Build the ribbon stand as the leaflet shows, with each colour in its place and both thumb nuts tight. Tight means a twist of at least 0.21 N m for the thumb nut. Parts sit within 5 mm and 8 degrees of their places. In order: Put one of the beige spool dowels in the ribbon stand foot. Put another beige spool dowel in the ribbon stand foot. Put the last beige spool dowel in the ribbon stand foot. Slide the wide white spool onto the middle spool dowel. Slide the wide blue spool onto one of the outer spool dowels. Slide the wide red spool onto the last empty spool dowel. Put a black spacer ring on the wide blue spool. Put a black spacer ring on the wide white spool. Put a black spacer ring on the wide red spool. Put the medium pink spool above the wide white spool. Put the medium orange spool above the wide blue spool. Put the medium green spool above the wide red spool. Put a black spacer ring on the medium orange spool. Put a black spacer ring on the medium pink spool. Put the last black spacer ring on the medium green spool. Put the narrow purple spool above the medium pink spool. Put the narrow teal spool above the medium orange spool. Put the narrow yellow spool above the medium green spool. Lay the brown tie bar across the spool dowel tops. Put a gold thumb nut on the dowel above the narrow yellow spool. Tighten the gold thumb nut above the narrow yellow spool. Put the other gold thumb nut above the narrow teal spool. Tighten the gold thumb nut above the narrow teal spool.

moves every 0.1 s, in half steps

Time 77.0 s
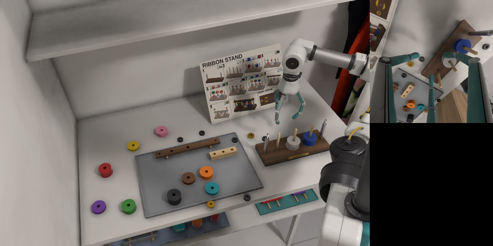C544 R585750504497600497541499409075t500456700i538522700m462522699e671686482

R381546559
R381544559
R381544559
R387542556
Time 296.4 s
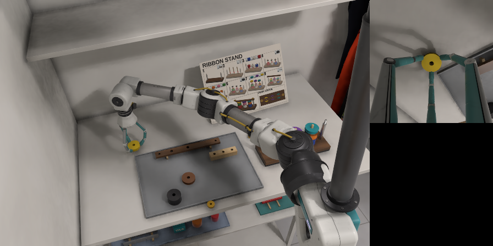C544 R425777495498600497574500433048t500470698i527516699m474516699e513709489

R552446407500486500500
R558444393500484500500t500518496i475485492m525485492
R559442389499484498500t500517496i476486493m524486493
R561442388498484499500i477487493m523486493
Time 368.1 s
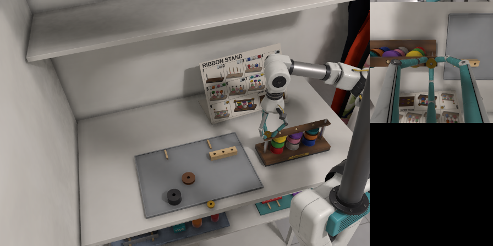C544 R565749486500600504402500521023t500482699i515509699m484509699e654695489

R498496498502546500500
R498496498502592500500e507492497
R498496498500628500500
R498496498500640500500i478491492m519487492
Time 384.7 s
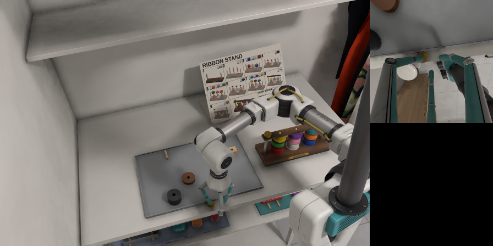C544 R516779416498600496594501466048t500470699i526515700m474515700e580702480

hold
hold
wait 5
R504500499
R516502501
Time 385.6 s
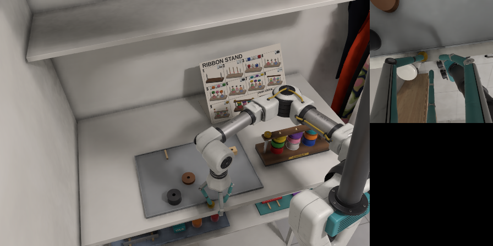C544 R516778416499600496594500466048t500470700i526515700m474515700e580702480

R530502505
R539502507
R543500507
R543500507500500498500
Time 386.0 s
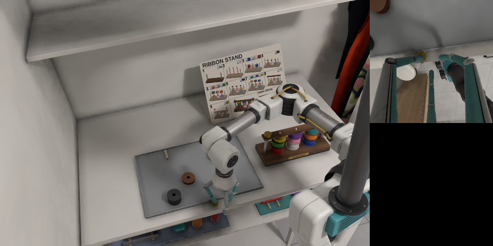C544 R521779417498600496594500466048t500469700i526515700m474515700e584702482

R545502508
R545502508
R545502508
R545500510
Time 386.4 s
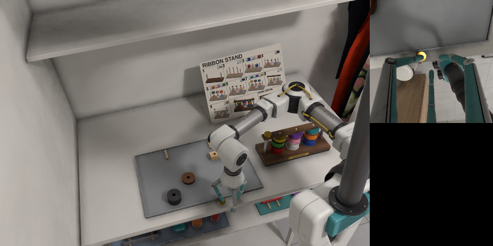C544 R529779419498600496594500466048t500469700i526515700m474515700e590702485

R545500510
R545500510
R545502510
R547502510
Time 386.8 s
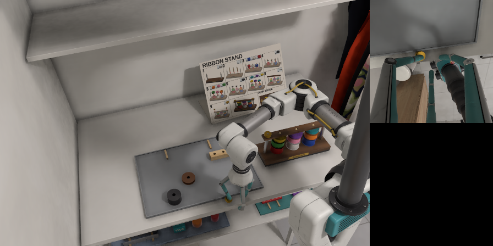C544 R536779420498600496594500466049t500469700i526515700m474515700e597702487

R547502510t500502500
R547502510
R545502510
R545500510
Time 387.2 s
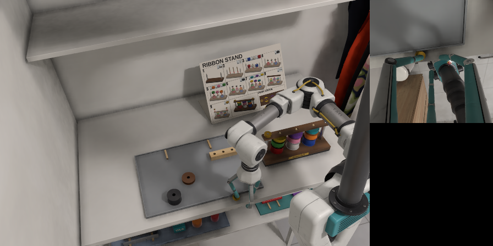C544 R544779422498600496594501466049t500469700i526515700m474515700e604702490

R545500510
R545502510
R545502508
R545500508
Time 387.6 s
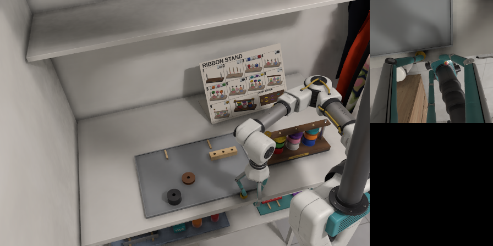C544 R551779424498600496594500466048t500469700i526515700m474515700e612702491

R547500508
R545500510
R545500510
R545500508
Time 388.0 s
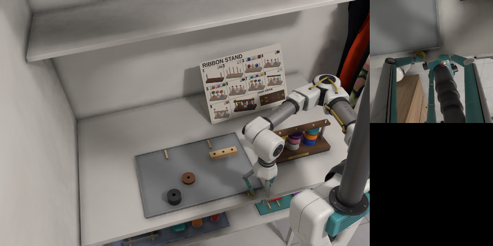C544 R558779426498600496594500466048t500469700i526515700m474515700e620702492

R545500508t500502499
R545500508
R543500509
R543500507
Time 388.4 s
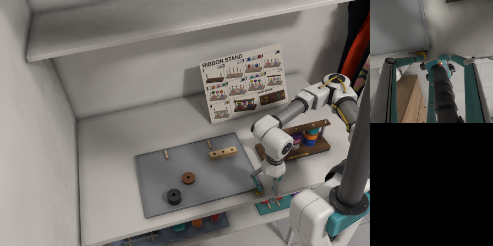C544 R566779428499600496594500466047t500471699i526515700m474515700e629702492

R537500506t500500501
R526500502t500499501
R514500500
hold
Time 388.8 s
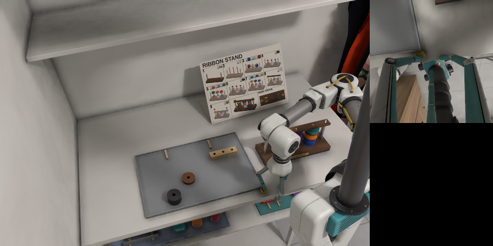C544 R571779429498600496594500466048t500469700i526515700m474515700e635702492

hold
hold
R498494498
R498488500
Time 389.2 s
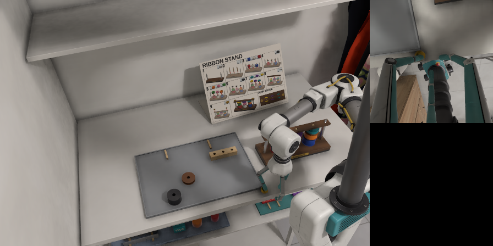C544 R571779429498600496594500466049t500469700i526515700m474515700e635702492

R492480501498492498500t500502500
R485476504498484498500t500501500
R483480503500470498500t500499500
R486486502500462500500t500499500
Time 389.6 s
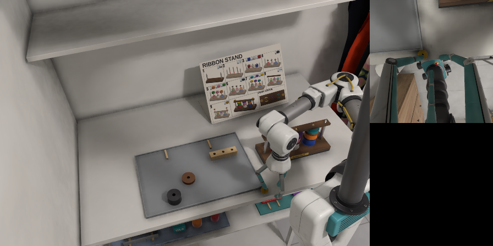C544 R570776430500600496596499473048t500470700i526515700m474515700e634700492

R490492500500454500500
R494496499500452500500
R494498499500450500500
R494498499500450500500
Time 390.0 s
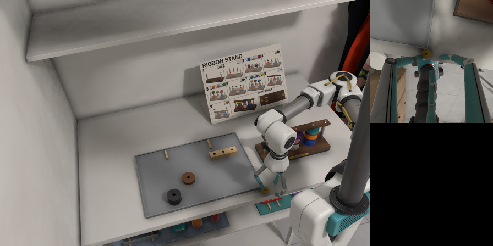C544 R570775431501600496600499499048t500470700i526515700m474515700e632700492

R494498499500450500500
R494496499500452500500
R486496502500460500500e496492499
R477496506500470500500
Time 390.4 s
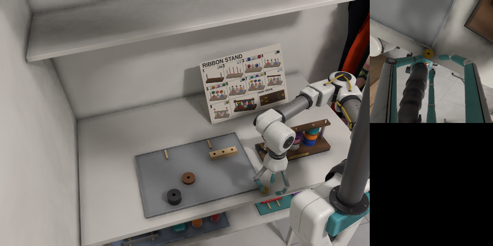C544 R570775433502600496596499527048t500470700i526515700m474515700e632700492

R475498506500482500500
R481500505
R489502502
R494502501
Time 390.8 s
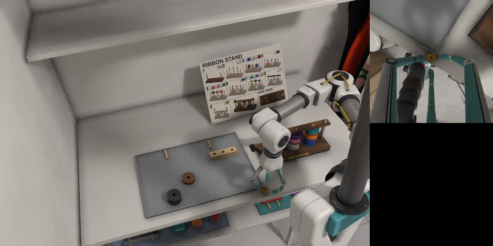C544 R567775435503600496594499534048t500470700i526515700m474515700e629699492

R496502497
hold
hold
hold
R498506502500508500500
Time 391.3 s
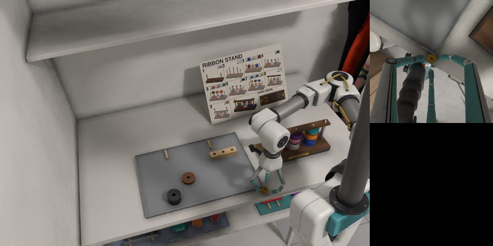C544 R566775435503600496594499534048t500470700i526515700m474515700e629699492

R495514503500518500500
R495522503500520498500
R496526501500516500500
R496522499
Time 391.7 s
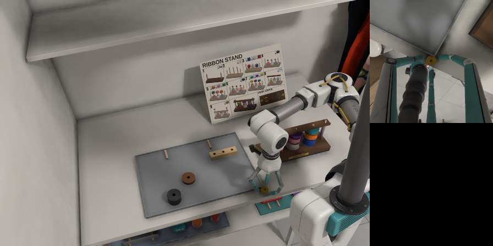C544 R566778435503600496596498526048t500470700i526515700m474515700e629701492

R498516498500504500500
R498508498
hold
R498500498
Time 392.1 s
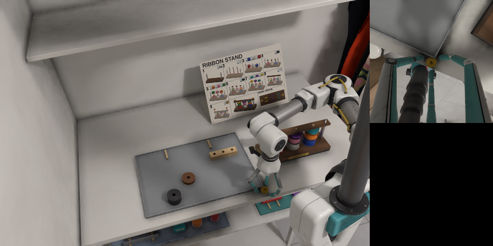C544 R565781435503600496597498524048t500470700i526515700m474515700e629703492

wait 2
R500500498t500505500i495497500m504497500
R502500498
Rt500505500i495497500m504497500
Rt500505500i495497500m505498500
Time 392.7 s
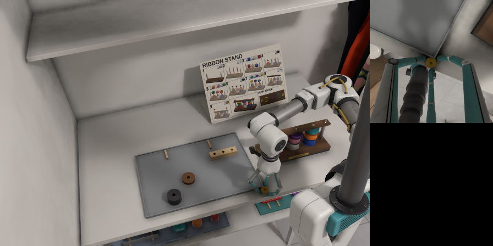C544 R566781435503600496597499524038t500475700i521512700m478513700e629703492

Rt500505500i495497500m505498500
Rt500505500i495497500m505498500
Rt500505500i495497500m504497500
Rt500501500i499500500m504497500
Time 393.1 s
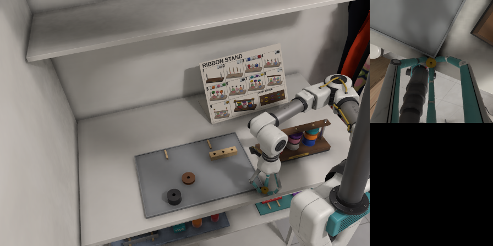C544 R566781435503600496597499524026t500480700i516510700m483510700e630703492

Rt500502499i498499499m501499499
Rt500508497i491494496m508495497
R498494498t500513496i485491494m513492495
R502484498i486491495m514492495
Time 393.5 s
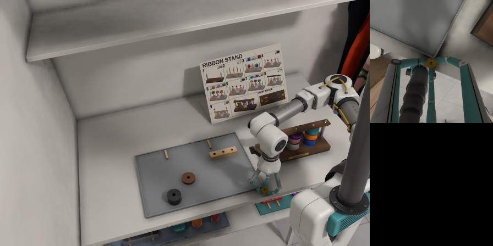C544 R566781435503600496597498524024t500481699i515509699m484510699e630703492

R513462508500494500500
R529442521500486500500
R548432539500472500500
R564432552500462500500
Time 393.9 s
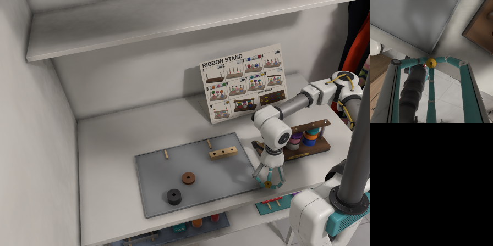C544 R570774439503600496595499530023t500482699i515510699m485510699e636699492

R575436560500456500500
R576438564500452500500
R580440565500452500500e633472458
R580442565500452500500
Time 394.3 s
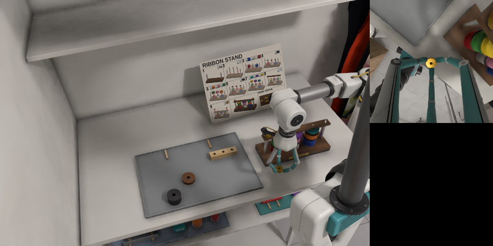C544 R583764451503600496584500554023t500482699i515510699m485510699e657694488

R580442565500452498500
R580442565500452498500i487490495
R578440564500450498500
R580440565500452500500
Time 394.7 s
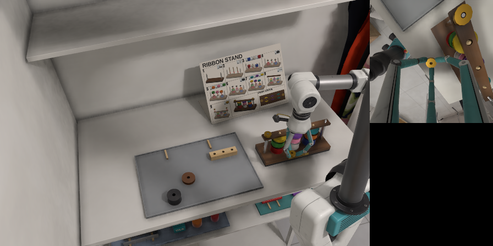C544 R596754464504600497567500575023t500482699i515509699m485510699e676692479

R580440565500450500500
R580442567500452500500
R580444565500452498500
R580446567502452498500
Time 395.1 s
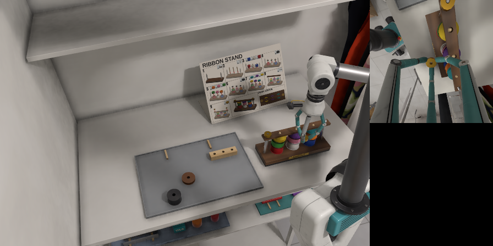C544 R609745476504600498544500590023t500482699i515509699m485510699e689692470

R582450567502452498500
R583454569502450500500
R585462569500450498500i488490495m512491495
R587470572500452498500i487489495m513490495
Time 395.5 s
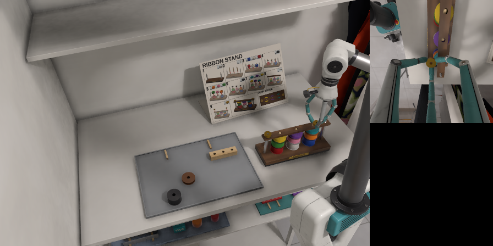C544 R622738490504600499517500599023t500482699i515509699m485510699e698692462

R589484572500452498500t500513496i485488494m515489494
R585498569500454500500t500514496i483488494m516489494
R573518557502462500500
R556532542502472498500m515489494
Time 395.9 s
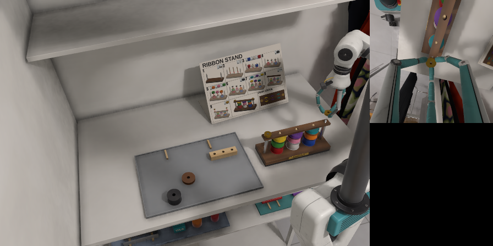C544 R635737502504600500491500600023t500481699i515509699m485509699e703693456

R532534526502484498500t500511497i488490495m511491496
R514524511
R502512502
R498504498
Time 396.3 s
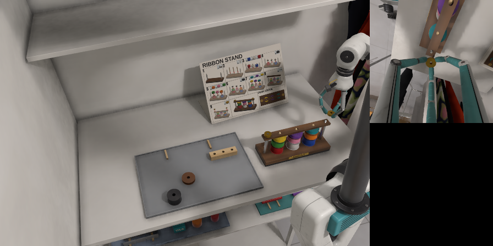C544 R639742506504600501484500599023t500481699i515509699m485509699e705694453

R498500498
R498500498
hold
hold
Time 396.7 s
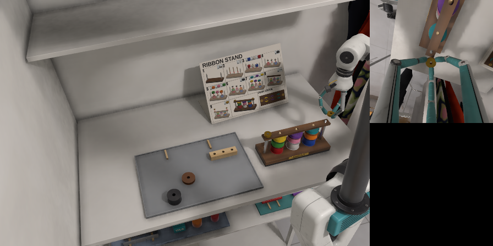C544 R639743506505600501484500599023t500481699i515509699m485509699e705694453

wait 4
R497496495
hold
hold
R498496498
hold
hold
R492496490
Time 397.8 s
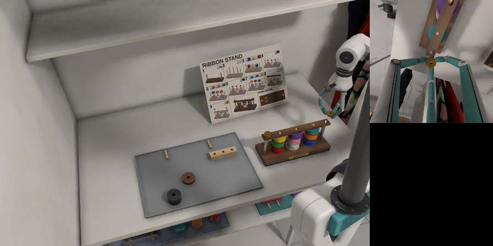C544 R639743506505600501484500599023t500481699i515509699m485509699e705694453

R482496485
R475498479
R475500481
R480502486
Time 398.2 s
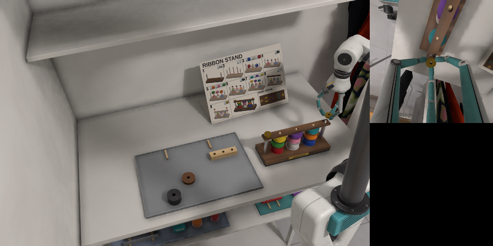C544 R636743504505600501484500599023t500481699i515509699m485509699e704694454

R486504489
R491506492
R497508495
R499510496
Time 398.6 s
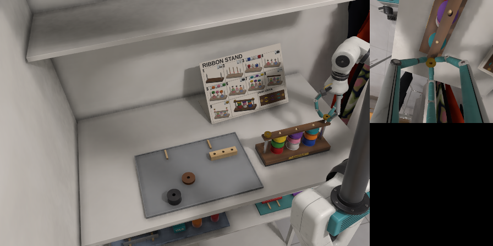C544 R634744503505600501484500599023t500481699i515509699m485509699e704694455

R500510498
R498508498
R498504498
R498502498
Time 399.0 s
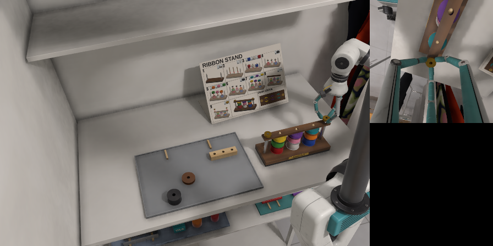C544 R634746503505600501484500599023t500481699i515509699m485509699e704695455

hold
hold
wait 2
R499502496
R499508496500506500500i489490495m510492496
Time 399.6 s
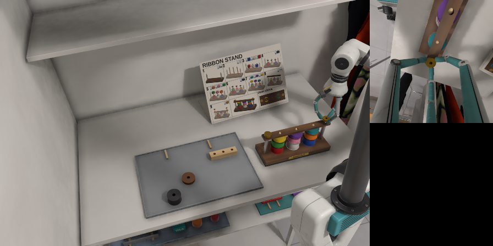C544 R634746503505600501484500599023t500481699i515508699m485509699e704695455

R499510496500538500500
R498506498500576500500
R498504498500604500500
R498500498500618500500t500514496i487489495m512490495
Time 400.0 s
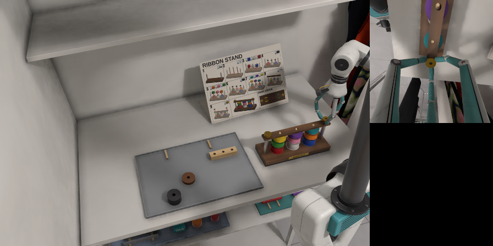C544 R636747502505600500517500599023t500481699i515508699m485509699e704695454

R498500498502622500500t500515495i485488494m515488494
R498498498502622500500
R498498498502622500500
R498500498500624500500
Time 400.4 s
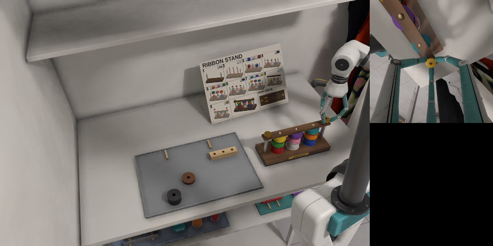C544 R637747498503600497575499566023t500481699i515508699m485509699e705695454

R496500499500624500500
R496498499500624500500
R496498499502624500500
R496498499502624498500
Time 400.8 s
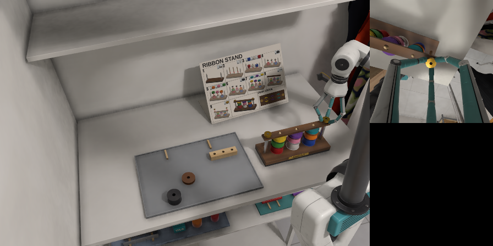C544 R636747495501600496600499502023t500482699i515508699m485509699e705695454

R498498500502622498500
R498498500502622500500
R498500500502624500500
R498498500502624500500
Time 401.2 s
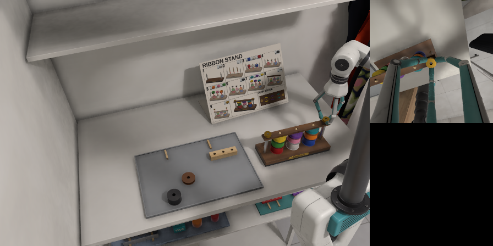C544 R632747493498600496578499438023t500482699i515509699m485509699e705695454

R498498502502624500500
R498498502502624500500
R498500502502624500500
R498500502502624500500
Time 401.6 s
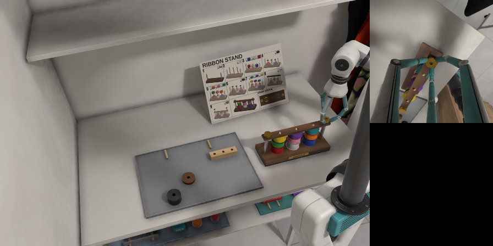C544 R629747493497600498528499404023t500482699i515509699m485510699e705696454

R498498502500624500500
R500498502500622500500
R500500502500622500500i483487493m514486493
R500500500502624498500
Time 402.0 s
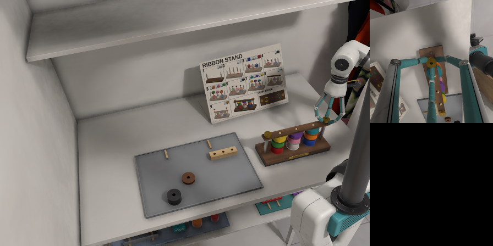C544 R626747496497600501453499412023t500482699i516509699m486510699e704696454

R500498500502624498500
R500498500502624498500
R500498500502624500500m513486494
R500500500502624500500
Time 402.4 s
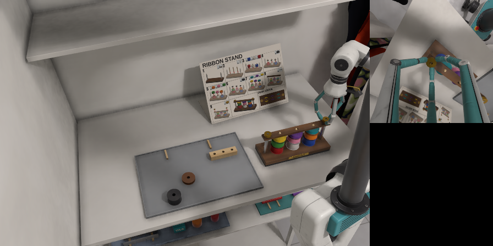C544 R626747500499600503411500455023t500482699i516508699m486510699e704696455

R500500500502612500500
R500500500500578500500
hold
hold
